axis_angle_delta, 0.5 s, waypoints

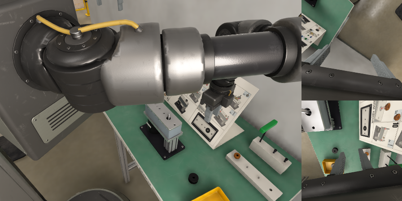R 427 -380 1036, 0 0 -100, 96 -27 0, 36. L 582 188 1256, 0 0 -100, 0 100 0, 110. Base. Camera -93 -473 1554, 61 41 -68, 55 -83 0

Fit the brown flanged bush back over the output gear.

right position: 2.3 -10.9 -2.0; rotation: -0.03 -0.01 1.00 5.4
left position: 0.0 0.0 0.0
